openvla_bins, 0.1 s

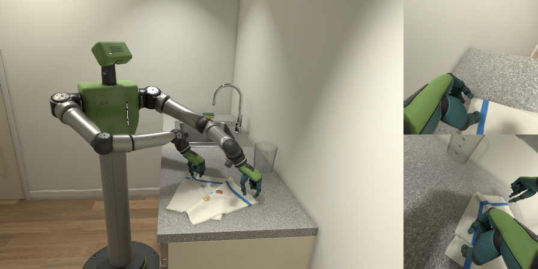R -26 199 1388, -4 93 36, 97 13 -22, 15, tips 15 26 124, 15 68 125, 7 44 75, -10 40 65, -21 39 59. L 209 256 1194, -3 93 36, -94 -15 30, 17, tips 15 -24 125, 15 -69 126, 6 -44 74, -10 -40 66, -22 -39 59. Camera 701, 4 -93 -36

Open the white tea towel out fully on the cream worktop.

128 123 126 129 116 124 39 128 128 128 128 128 128 128 128 128 128 128 128 128 128 128 128 128 128 128 128 128 47 128 128 128 128 128 128 128 128 128 128 128 128 128 128 128
